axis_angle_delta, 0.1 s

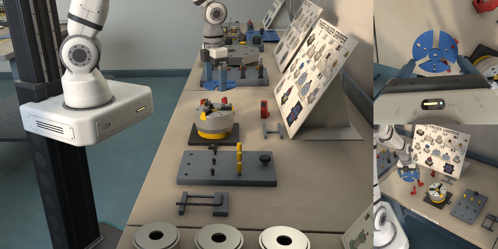R 356 286 95, 0 1 -100, 79 -61 0, 109. Base. Camera 981 -771 468, -53 75 -39, 83 56 -5

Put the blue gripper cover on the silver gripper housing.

position: 2.2 -4.7 1.6; rotation: -0.11 -0.07 -0.99 4.0; gripper: 9.9
